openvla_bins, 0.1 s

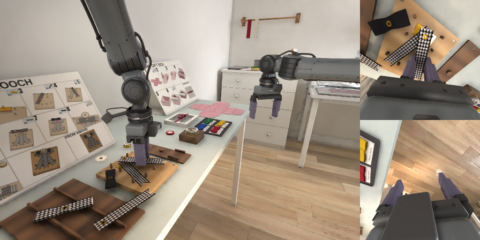R 356 -23 839, 1 94 34, 98 -7 16, 94. L -110 114 586, 1 94 34, 12 -34 93, 26. Base. Camera 344, -1 -94 -34

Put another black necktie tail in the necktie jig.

128 128 128 128 128 128 255 128 129 128 128 128 128 54 128 128 128
